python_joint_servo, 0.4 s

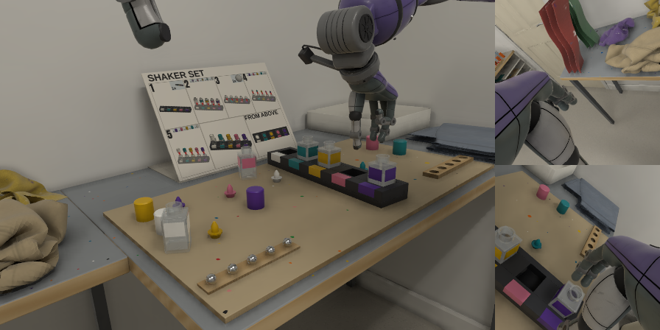R joints 133 51 -120 126 -88 107 5, 359 -272 138, 0 0 -100, -38 -92 0, 55, tips 15 12 125, 24 82 125, 7 82 126, -10 40 66. L joints 104 77 -45 127 73 -103 60, 430 329 331, 0 1 -100, -94 -34 0, 96, tips 15 12 123, 21 -106 124, 4 -106 125, -13 -107 122. Torso joints 436. Base. Camera 247 464 318, 43 -85 -30, -90 -44 -5
right.servo_j([2.315, 0.892, -2.094, 2.198, -1.535, 1.872, 0.081])
right.gripper.move(0.055)
right.move_thumb(0.015, 0.012, 0.125)
right.move_index(0.024, 0.082, 0.125)
right.move_middle(0.007, 0.082, 0.126)
right.move_ring(-0.010, 0.040, 0.066)
left.servo_j([1.813, 1.341, -0.786, 2.209, 1.273, -1.799, 1.043])
left.gripper.move(0.096)
left.move_thumb(0.015, 0.012, 0.123)
left.move_index(0.021, -0.106, 0.124)
left.move_middle(0.004, -0.106, 0.125)
left.move_ring(-0.013, -0.107, 0.122)
torso.move(0.436)
base.move(0.000, 0.000, 0.000)

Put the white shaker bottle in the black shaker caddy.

right.servo_j([2.317, 0.574, -2.094, 1.991, -1.516, 1.795, -0.075])
right.move_thumb(0.015, 0.013, 0.125)
left.servo_j([1.809, 1.344, -0.788, 2.209, 1.271, -1.794, 1.043])
torso.move(0.437)
